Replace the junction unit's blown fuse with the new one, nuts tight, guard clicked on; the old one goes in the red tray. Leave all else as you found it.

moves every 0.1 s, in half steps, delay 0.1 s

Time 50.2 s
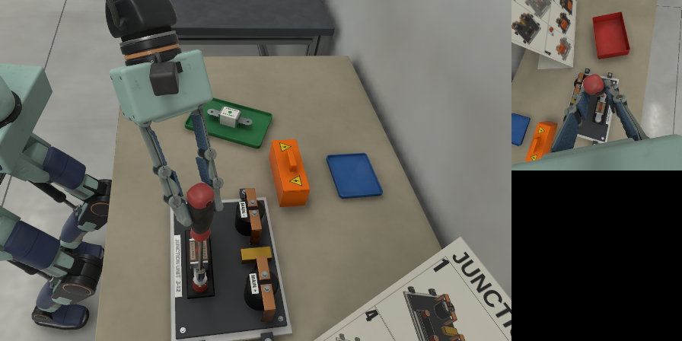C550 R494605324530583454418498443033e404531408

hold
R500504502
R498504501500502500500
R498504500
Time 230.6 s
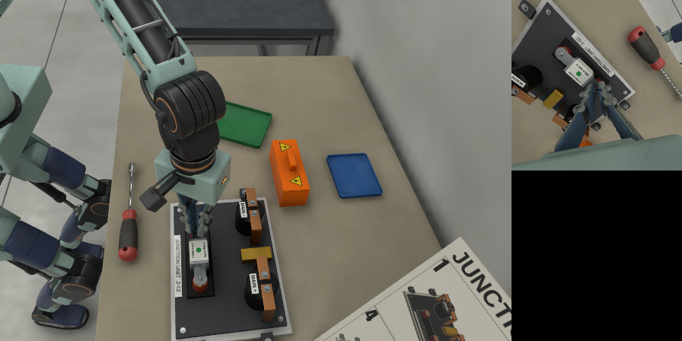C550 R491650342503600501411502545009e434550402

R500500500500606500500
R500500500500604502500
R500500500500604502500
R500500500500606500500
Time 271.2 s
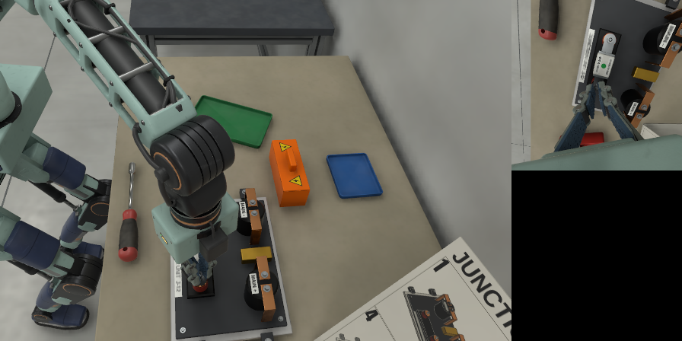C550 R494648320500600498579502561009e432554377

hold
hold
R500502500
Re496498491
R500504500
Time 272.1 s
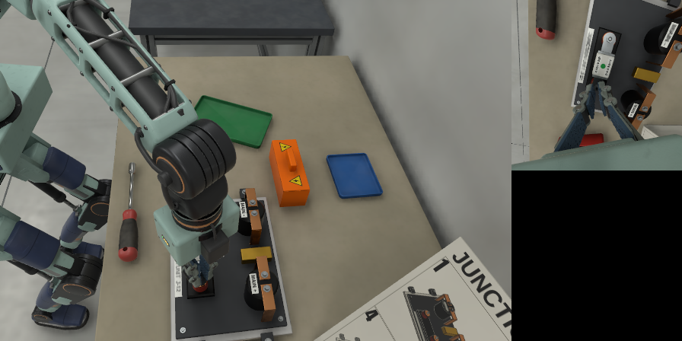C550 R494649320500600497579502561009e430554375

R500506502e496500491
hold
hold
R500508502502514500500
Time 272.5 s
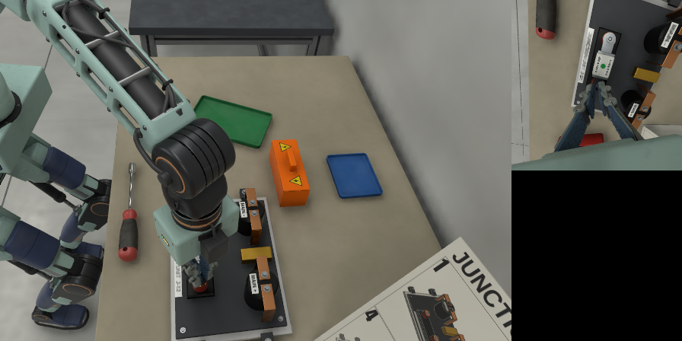C550 R494649320500600497579502561009e430554374

R500508502502534500500
R500508502502566500500
R500508502502592500500
R500508502501604502500
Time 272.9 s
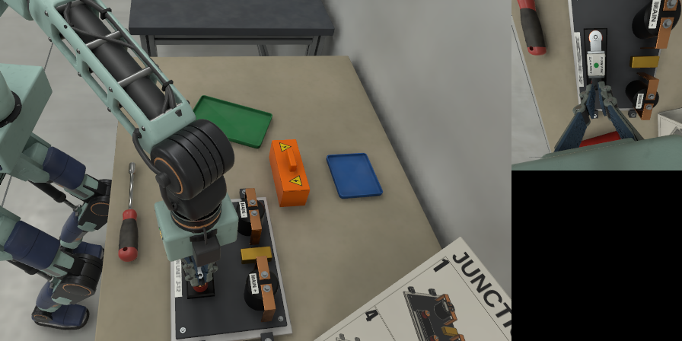C550 R494649320499600498596501529009e430554375

R500508502501606502500
R501508502500606502500
R501508502500608500500e521510525
R501508502502606500500e521512523
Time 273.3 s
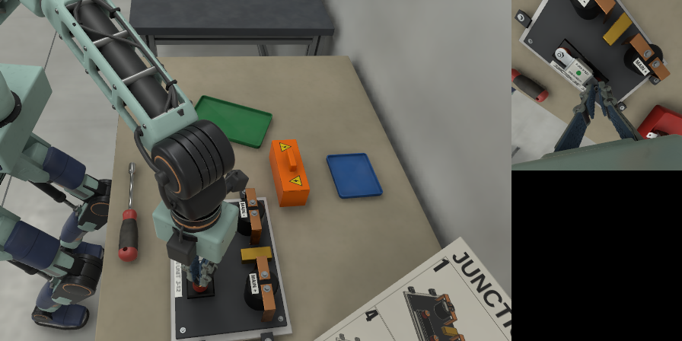C550 R494649320498600500582502443009e434556380

R501508502502606500500
R501508502500608502500
R502506500500608502500
R502506500502606500500
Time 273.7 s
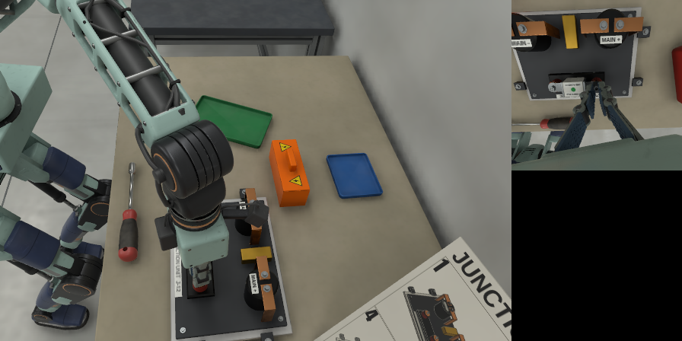C550 R494649320498600501527502404009e437557383

R502506500500606500500e520516519
R502506500500608500500
R502506500500608500500
R502506499500608500500
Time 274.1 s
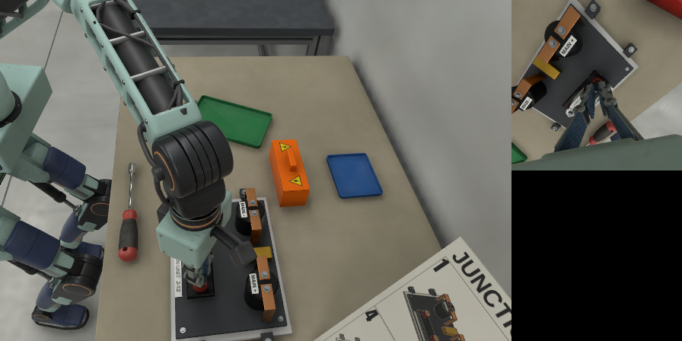C550 R495649320501600503450503414009e440560387

R502506499500606500500e523522518
R502506499500606500500
R502506499500608502500
R502506499500608502500
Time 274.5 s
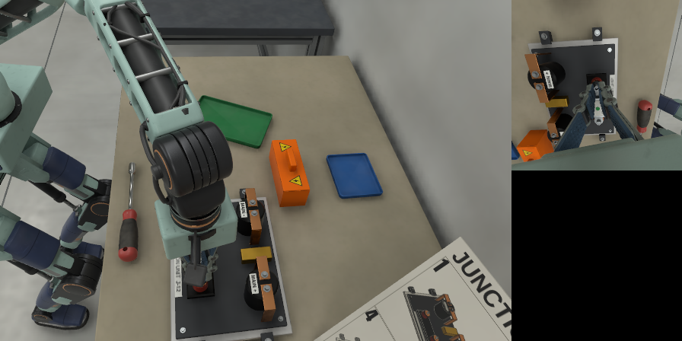C550 R495649320502600502403503476009e444563390

R500506498500608500500
R500506498500608500500e517522514
R500506498500608500500
R500506498500606502500
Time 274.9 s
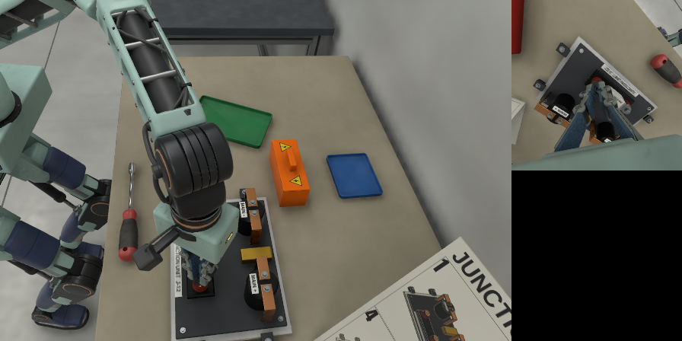C550 R495649320503600500415502553009e447567393

R500506498500606502500
R500506498500606502500e518526512
R499506498500606500500
R498506500500608500500
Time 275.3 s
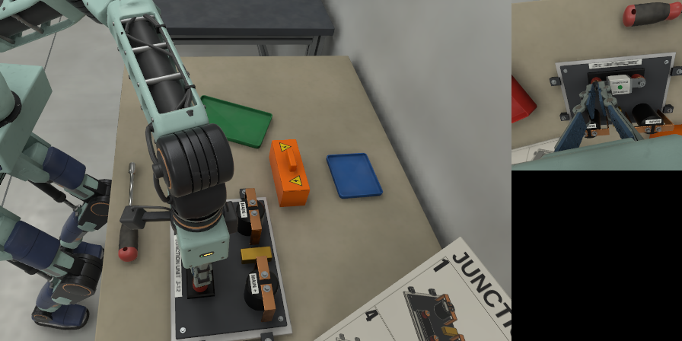C550 R495649320502600499489502599009e451572395

R498506500500608502500e514526510
R500506500500608502500
R500506500500604502500
R498506500500580500500
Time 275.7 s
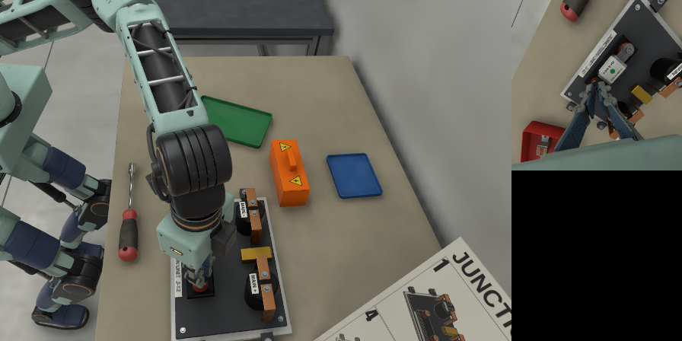C550 R494649320500600498563502578009e453576397

R498506501502548500500
R500506502501524502500e506514501
hold
hold
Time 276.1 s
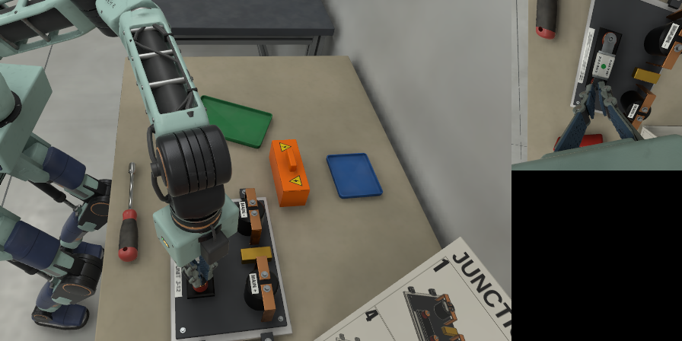C550 R494649320499600498579502562009e454578397

R500506502500500500514
R500506502500500500507
R500502500
hold
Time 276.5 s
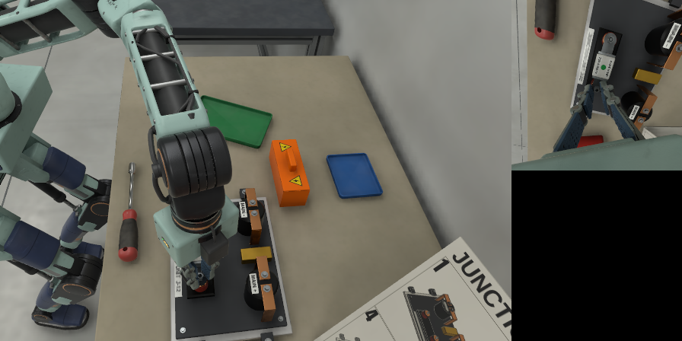C550 R494650320499600498579502562017e454578398

R500496500
R500486500
R500478500500498500500
R500484500500484500500
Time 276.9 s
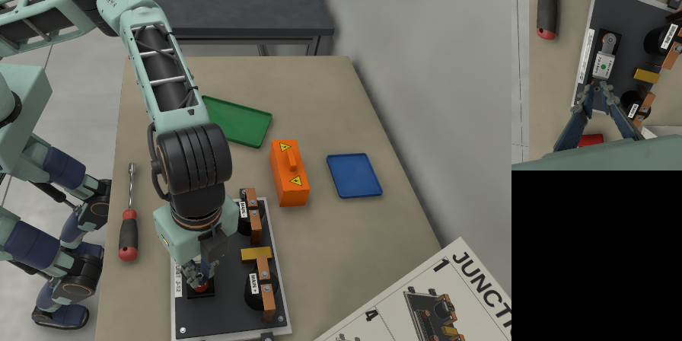C550 R494648320499600498579502562017e454578398

R500494500500466500500
R500500498500436500500
R500500498500410500500e493486494
R498500500500398500500
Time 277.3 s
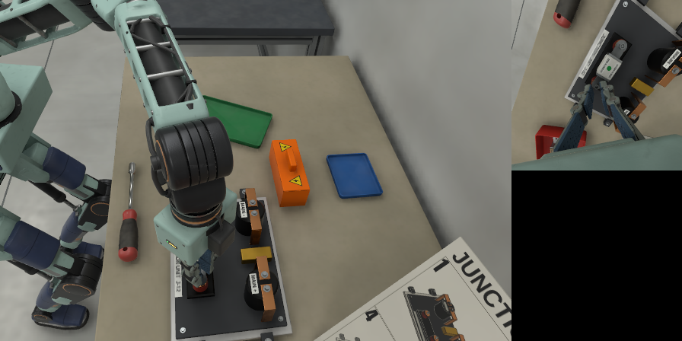C550 R494647319500600498543502590017e452574397

R500500502500394500500
R500500500500394500500e489484493
R500500500500396500500
R500500500500396500500
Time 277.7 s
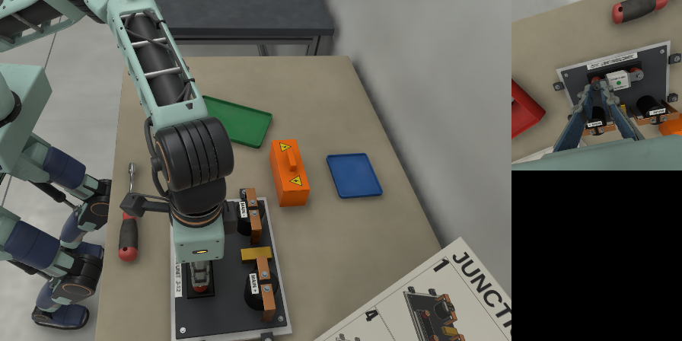C550 R494647319502600499465502594017e449570395

R500500500500394498500
R500500500500394498500e488484491
R500500500500396500500
R500500500498396500500
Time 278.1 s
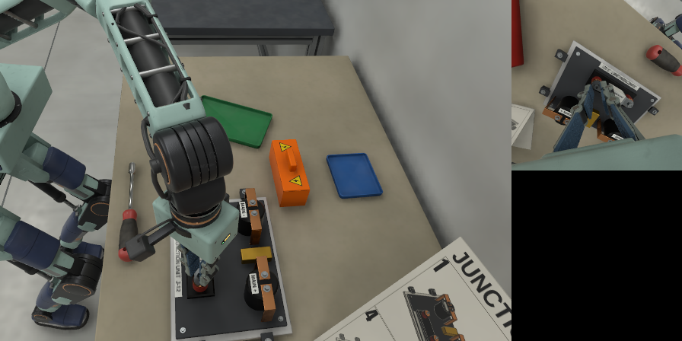C550 R495647320503600501408502540017e446566393

R500500500500396500500
R500498500500394500500
R500498498500394500500e488486489
R500500500500394500500
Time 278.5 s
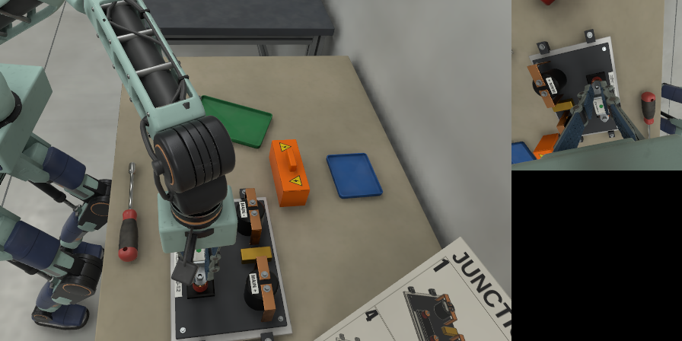C550 R495647320502600502404502472017e444563390

R500502500500394500500
R500500500500394500500
R500498502500396500500
R500498500500394498500e484488488
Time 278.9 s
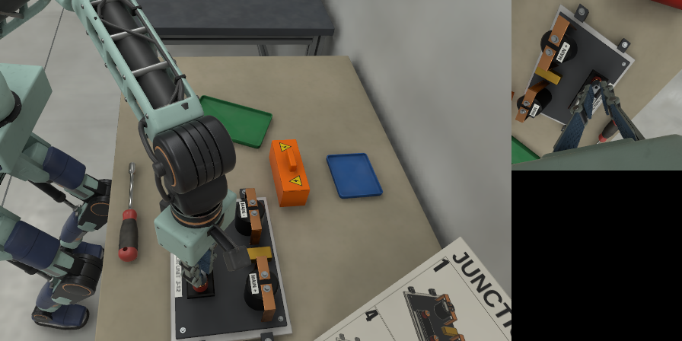C550 R495647320500600503463502407017e440559386

R498500500500394500500
R500502500500396500500
R502500500500396500500
R500500500500396500500
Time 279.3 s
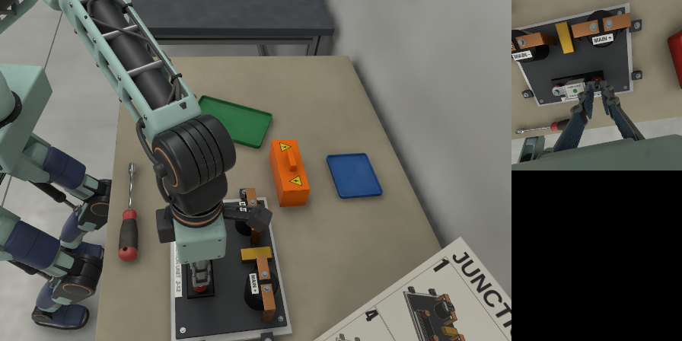C550 R494647320498600502531503405017e437557384

R500498500500394500500
R500500500500396498500e487492487
R500500500500394498500
R500500500500394500500
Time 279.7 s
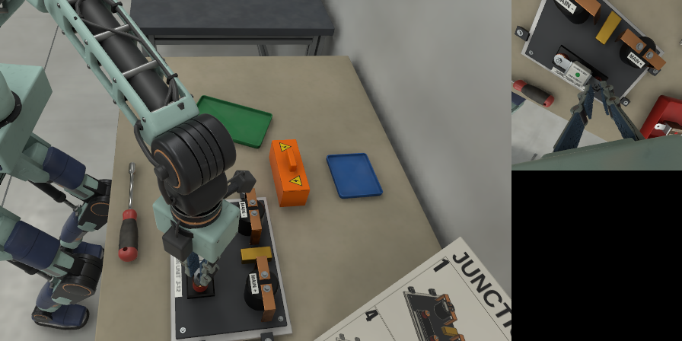C550 R494647320498600500590502457017e434555380

R499500498498396500500
R500500500500394500500
R500500502500398500500
R500500500500426498500
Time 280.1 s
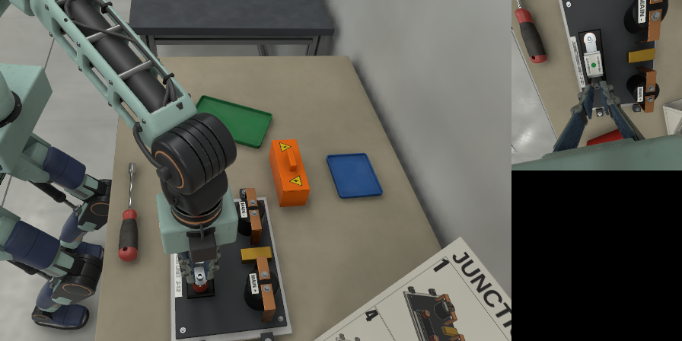C550 R494647320498600498590502543017e430553375

R500502500500452498500
R500508500500476500500
R502516500
R500516500e509506504
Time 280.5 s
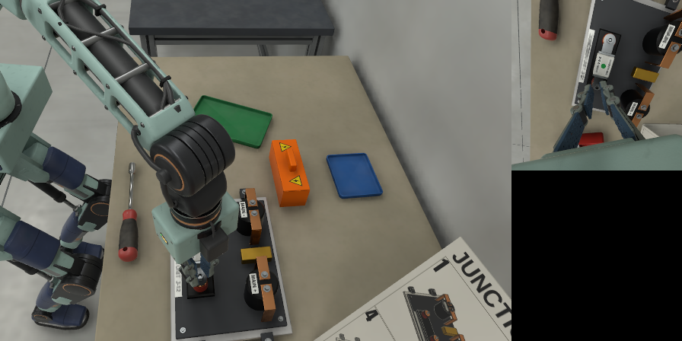C550 R494648320499600498579502562017e429554373

R500512500
hold
R500502498500500500500
hold
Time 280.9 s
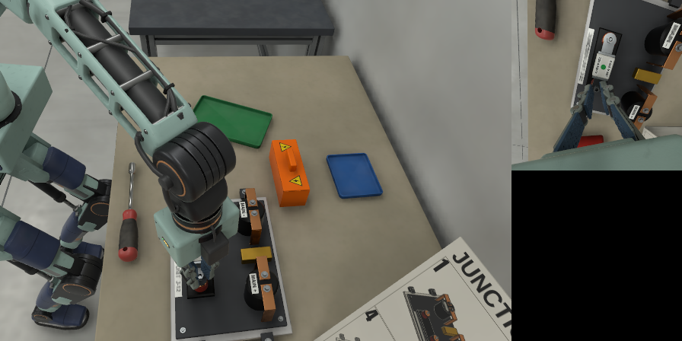C550 R494650320499600498579502562017e430554374

hold
R498500500500500500484
hold
R500500500
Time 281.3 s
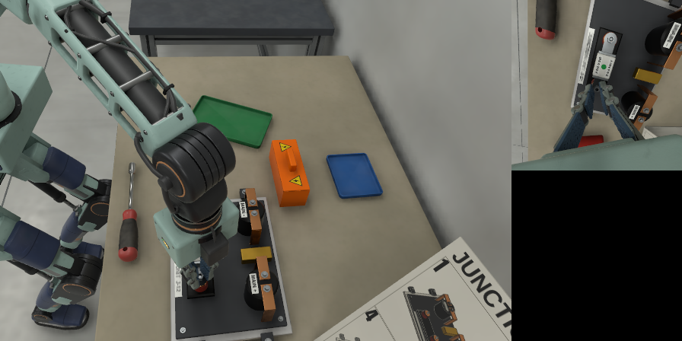C550 R494650320499600498579502562011e430554374

hold
R500500500500502500500
R500500500500516500500
R500500500500534500500
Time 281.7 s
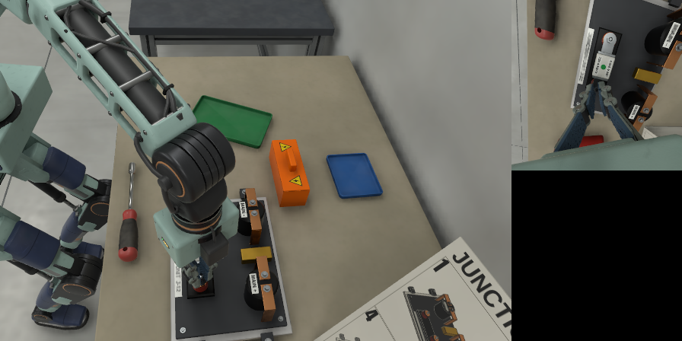C550 R494650320499600498582502558009e430554374

R500500500500564500500
R500500500500592500500
R500500500500604502500
R500500500500604502500
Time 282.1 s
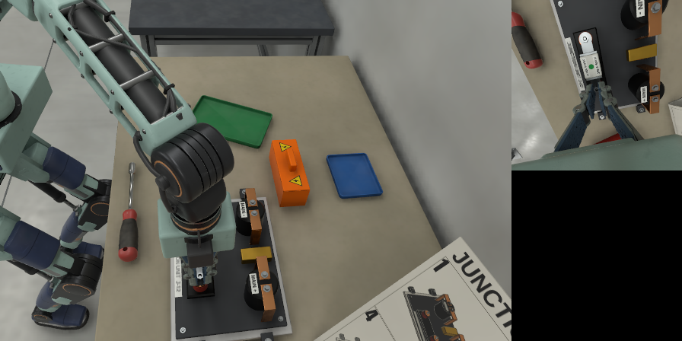C550 R494650320499600499600501509009e431554376

R500500500500604500500e519508523
R500500500500606500500
R500500500500606502500
R500500500500606502500
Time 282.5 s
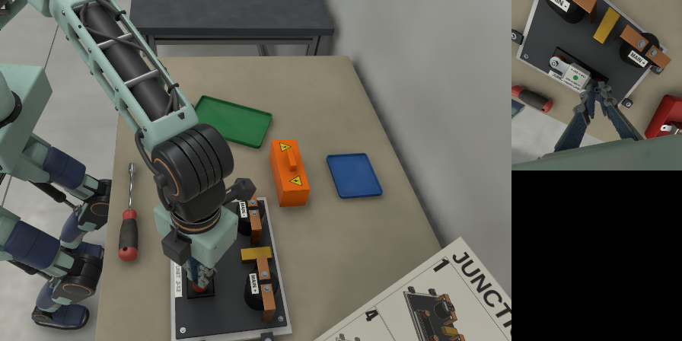C550 R494650320498600501570502428009e436557381

R500500500500606500500
R500500500500606500500
R500500500500606500500e520514521
R500500500502604500500
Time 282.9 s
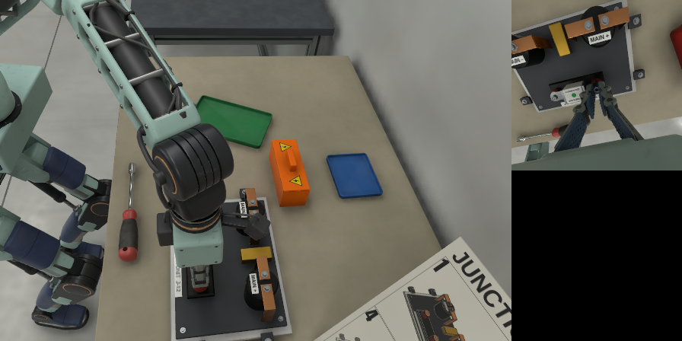C550 R495650320499600502507502400009e438558384

R500500500501606502500
R500500500500606502500
R500500500500606500500e518516519
R500500500500606500500
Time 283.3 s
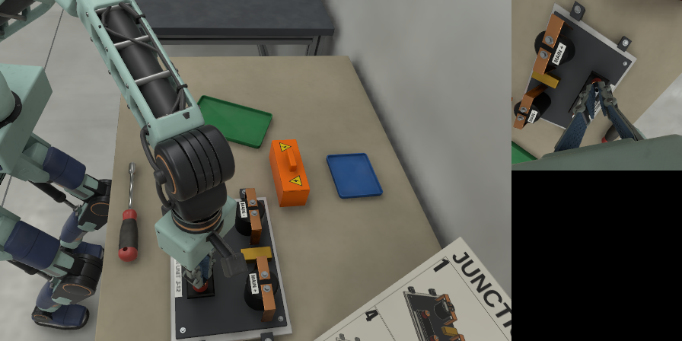C550 R495650320501600503426503433009e443562388

R500500498500604502500
R500500498500606502500
R500500498500606500500
R500500500498604500500e516518518
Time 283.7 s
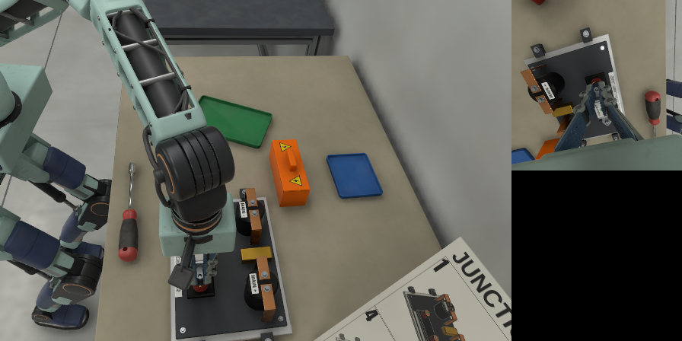C550 R495650320502600502400502496009e445565390

R500500500500608500500
R500500500500606502500
R500500500500606502500e515522514
R498498500500604500500
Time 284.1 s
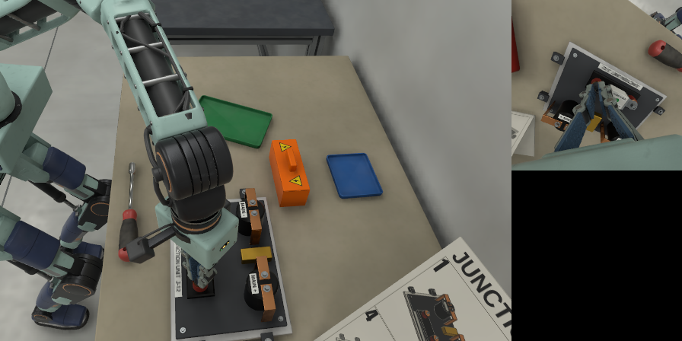C550 R495650320503600500428502569009e448569393

R498498500500606500500
R498498500500606502500e514524510
R500498500500606502500
R498498500500606502500
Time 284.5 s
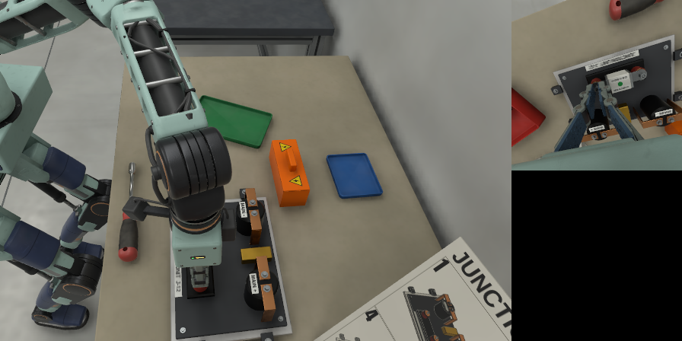C550 R494650320502600498499502600009e451573396

R498498500500604500500
R498498500500602500500e513522507
R500500500500576502500
R500500500500548502500
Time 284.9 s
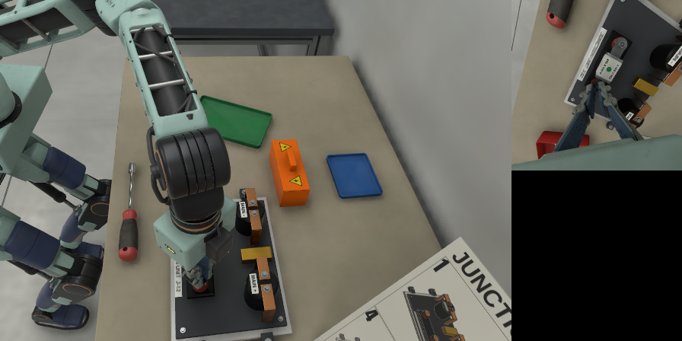C550 R494650320500600498568501573009e453577398

R500500500500524500500
hold
hold
R500500500500500500514
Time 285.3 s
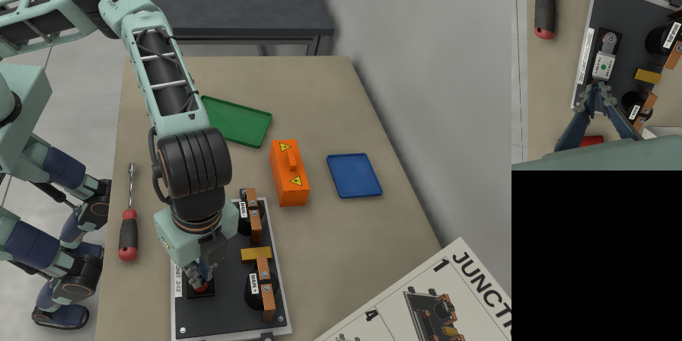C550 R494650320499600498579502561009e454579398

R500500500500500500507
hold
hold
R500498500
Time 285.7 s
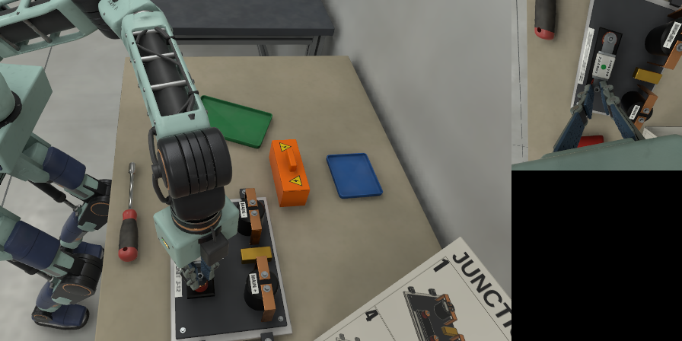C550 R494650320499600498579502561017e454579398

R500486500
R500476500500496500500
R500482500500484500500
R500496500500466500500
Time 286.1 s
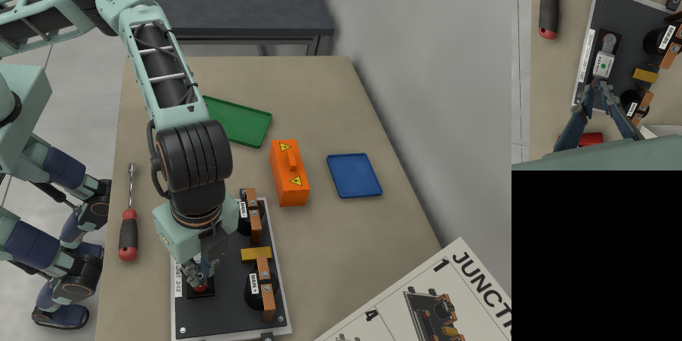C550 R494647320500600498577502564017e453577398

R500502500500436500500
R498500500500410500500e493486496
R498498500500398500500
R500500500500394500500
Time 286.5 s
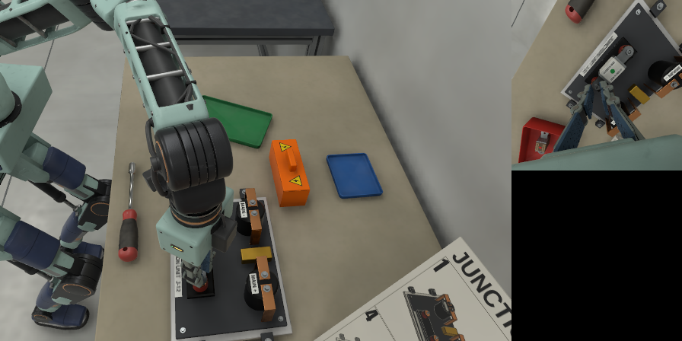C550 R494647320501600498524502597017e451574396

R500500500500396500500e489482493
R500500500500394500500
R502500500500392498500
R500498500500394498500e489484493
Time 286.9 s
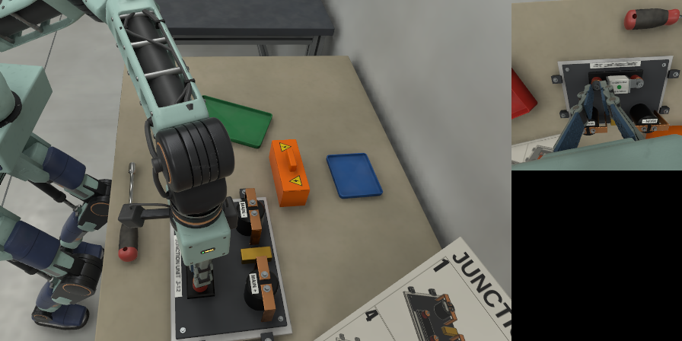C550 R495647320502600499446502584017e449569394

R500498500500396500500
R500502500500394500500
R500500500500396500500
R498500500498396500500
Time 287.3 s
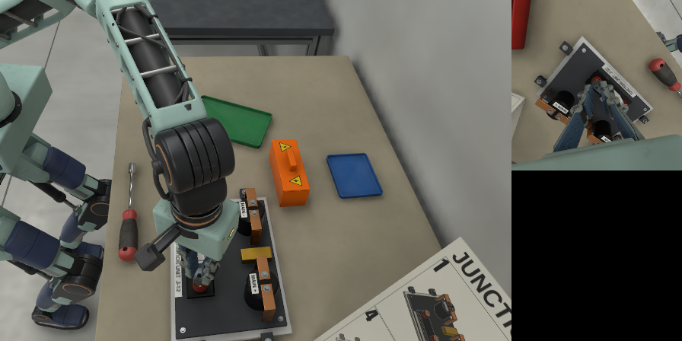C550 R495647319503600501405502530017e447567393

R502500500500394500500e486484490
R500500500500394500500
R500498500500396500500
R500498502500394498500e485484486
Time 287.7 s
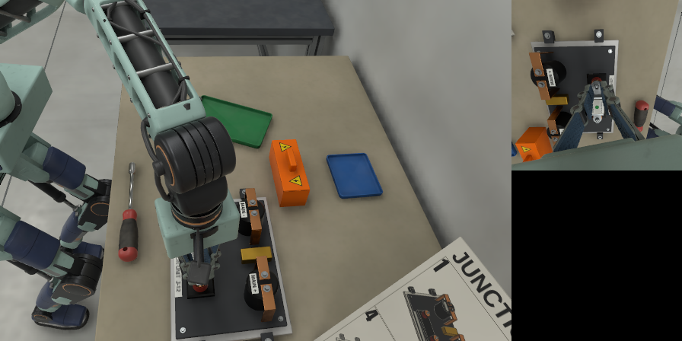C550 R495647320501600502417502444017e443561389

R500500500500394500500
R500502500500394500500
R500498498500396500500
R500498500500394500500
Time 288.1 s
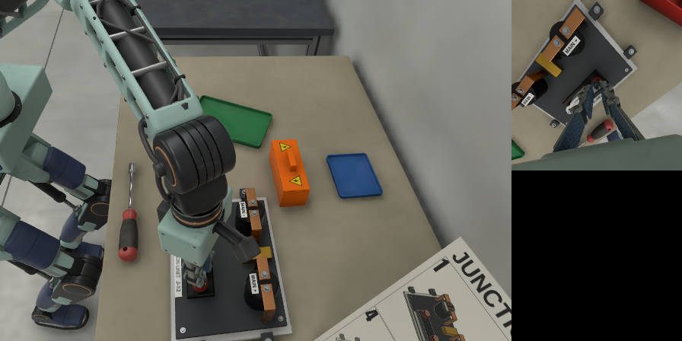C550 R495647320500600503472502404017e440559387

R500500500500394500500e487490487
R500500500500392500500
R500500500500396500500
R500500500500396498500
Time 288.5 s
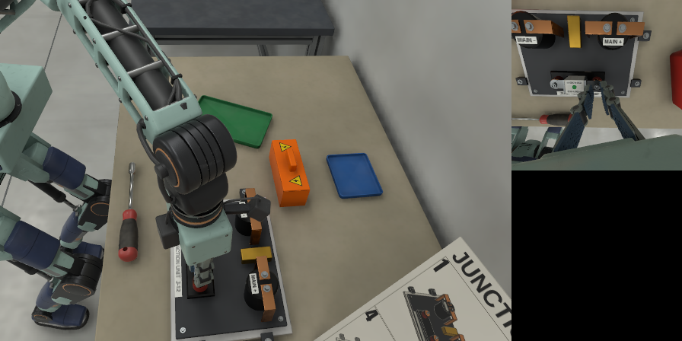C550 R494647320498600501550502413017e437557383

R500500500500394498500
R500500500500394500500e489494487
R500500500500394500500
R500500500500394500500
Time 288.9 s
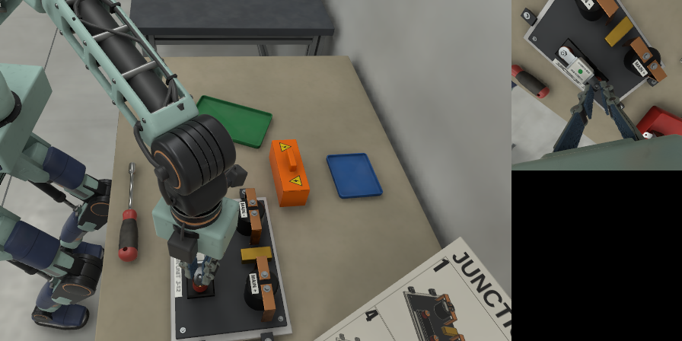C550 R494647320498600500597502475017e433555379

R500500500500394500500
R500500500500398500500
R500500500500424498500
R500500500500452498500
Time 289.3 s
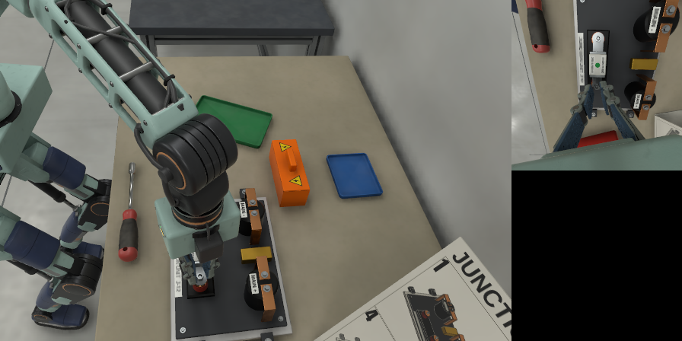C550 R494647320499600498587502549017e430554375

R500508500500476500500
R500518500
R500518500
R500512502e496500493
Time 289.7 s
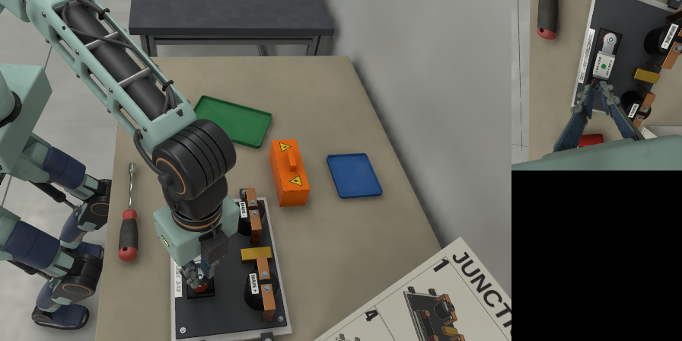C550 R494649320499600498578502562017e429554373

hold
hold
hold
R500500498500500500484
hold
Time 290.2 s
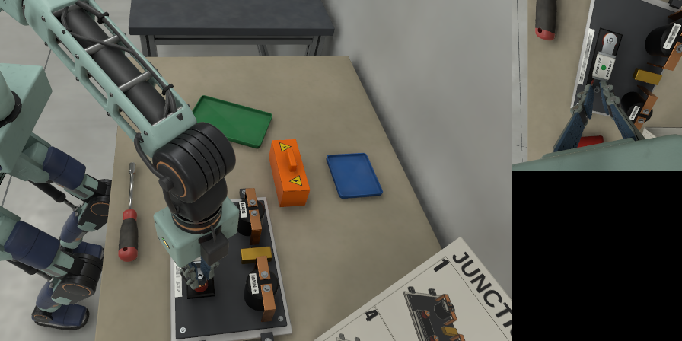C550 R494650320499600498579502562017e429554372

hold
hold
R500500500500504500500
R500500500500516500500
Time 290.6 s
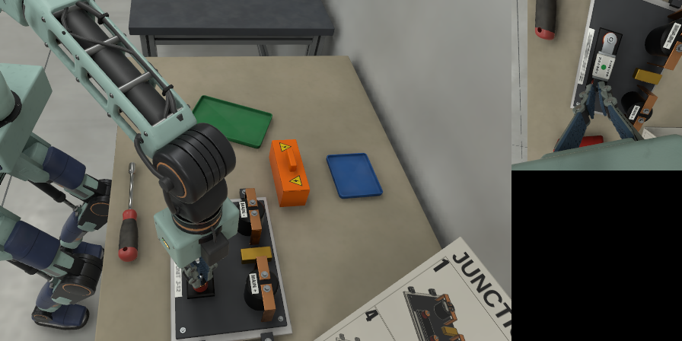C550 R494650320499600498579502562010e429554372

R500500500500534500500
R500500500500564500500
R500500500500590500500
R500500500500602502500
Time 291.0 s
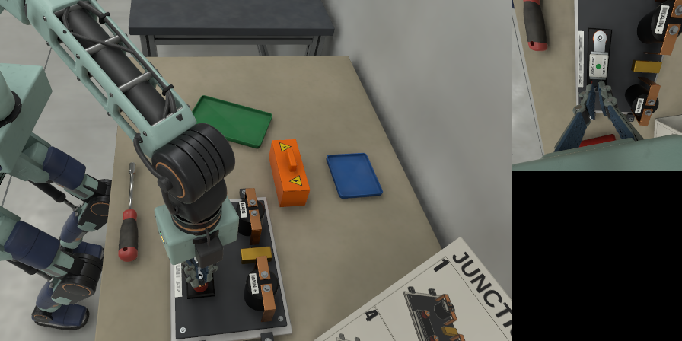C550 R494650320499600499596501529009e430554374

R500500500500606502500
R500500500500606500500e517508525
R500500500500606500500
R500500500500604502500
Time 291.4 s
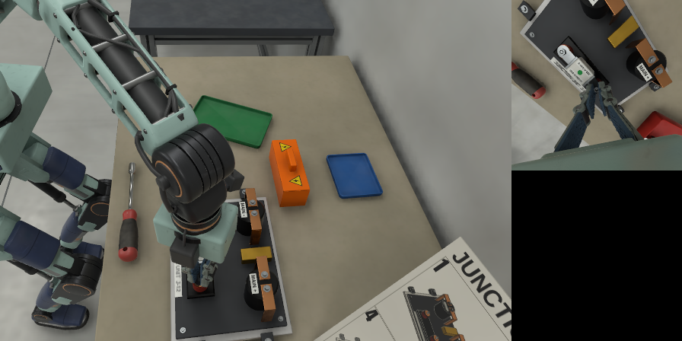C550 R494650320498600500592502460009e433555378

R500500500500606502500
R500500500500606500500
R500500500500608500500
R500500500500608502500e520514521
